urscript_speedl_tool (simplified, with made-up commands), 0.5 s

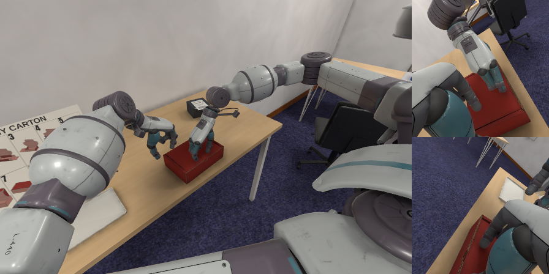R -21 572 604, 0 100 0, -70 0 -71, 31, tips 21 23 153, 22 93 154, 9 54 93. L -158 484 534, 1 100 1, -64 1 -77, 31, tips 21 -23 153, 22 -93 155, 9 -54 93. Base. Camera 1480, 0 62 78, 100 1 0

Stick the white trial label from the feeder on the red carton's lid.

right: speedl(in_tool([-0.046, -0.087, -0.105, -0.09, -0.02, 0.25]), a=5)
right: rq_move(208)
right: set_thumb([0.000, 0.015, -0.003])
right: set_index([0.000, -0.013, 0.000])
right: set_middle([0.000, 0.000, 0.000])
left: speedl(in_tool([0.000, 0.000, 0.000, 0.00, 0.00, 0.00]), a=5)
left: rq_move(189)
left: set_thumb([0.000, 0.000, 0.000])
left: set_index([0.000, 0.000, 0.000])
left: set_middle([0.000, 0.000, 0.000])
set_base([0.000, 0.000, 0.000])
